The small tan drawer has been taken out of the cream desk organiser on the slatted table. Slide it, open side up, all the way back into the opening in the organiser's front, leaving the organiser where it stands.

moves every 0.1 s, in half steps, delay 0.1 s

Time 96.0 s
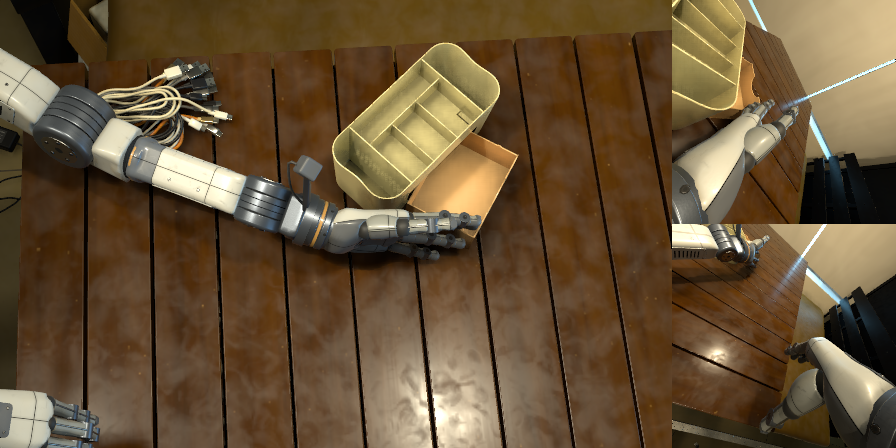C571 R421786289501600501600499495096t515488623i521606624m504606625r487607622l472604602e336762280 L533792331561498421425467443052t569413587i534354593m505338588r477352594l451377583e424793380

L506502506m498502505
L506502504m498503505
L504502502m499503505
Lm499504506
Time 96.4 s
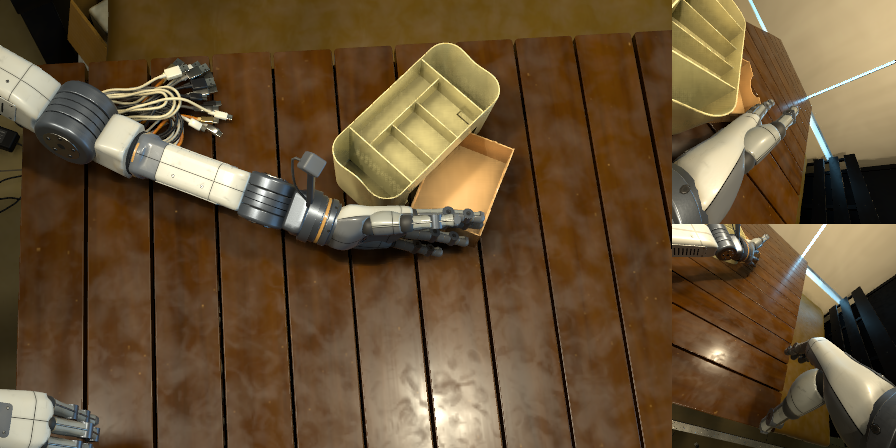C571 R421786289501600501600499495096t515488623i521606624m504606625r487607622l472604602e336762280 L534792333561498421425466443051t569413587i534354593m505340592r477354595l451377583e425792381

Lm499504506r500497497
Lm498504507r500497496
Lm498504506
Lr500496494
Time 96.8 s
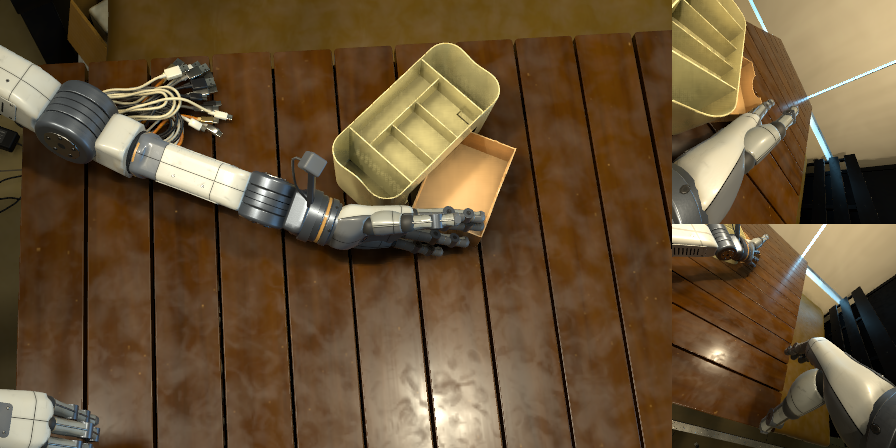C571 R421786289501600501600499495096t515488623i521606624m504606625r487607622l472604602e336762280 L534792333561498421425466443050t569413587i534354593m506341595r476354596l451377583e425791381

Lr501495493
Lr501494491
L500504500502502500500m497503504
L498510496508502496500r501494491
